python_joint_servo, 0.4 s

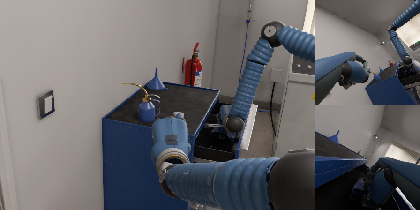R joints 108 27 12 104 60 86 -8, 607 -637 61, 15 -53 -83, 9 -83 55, 16, tips 23 21 199, 37 63 181, 9 63 172, -21 82 189. L joints 107 49 48 105 -114 31 23, 687 67 292, 32 -70 -64, -27 58 -77, 0, tips 56 -124 151, 50 -175 193, 10 -64 104, -18 -60 95. Torso joints 333. Camera 411 1042 840, 30 -88 -37, -94 -33 4
right.servo_j([1.893, 0.464, 0.213, 1.820, 1.043, 1.496, -0.142])
right.gripper.move(0.016)
right.move_thumb(0.023, 0.021, 0.199)
right.move_index(0.037, 0.063, 0.181)
right.move_middle(0.009, 0.063, 0.172)
right.move_ring(-0.021, 0.082, 0.189)
left.servo_j([1.868, 0.856, 0.832, 1.840, -1.994, 0.544, 0.408])
left.gripper.move(0.000)
left.move_thumb(0.056, -0.124, 0.151)
left.move_index(0.050, -0.175, 0.193)
left.move_middle(0.010, -0.064, 0.104)
left.move_ring(-0.018, -0.060, 0.095)
torso.move(0.333)

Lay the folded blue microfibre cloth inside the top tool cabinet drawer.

right.servo_j([1.893, 0.463, 0.213, 1.820, 1.044, 1.497, -0.142])
right.gripper.move(0.006)
right.move_thumb(0.024, 0.031, 0.199)
right.move_index(0.035, 0.062, 0.179)
right.move_middle(0.009, 0.063, 0.173)
left.move_index(0.051, -0.175, 0.194)
left.move_middle(0.010, -0.064, 0.103)
left.move_ring(-0.018, -0.061, 0.095)
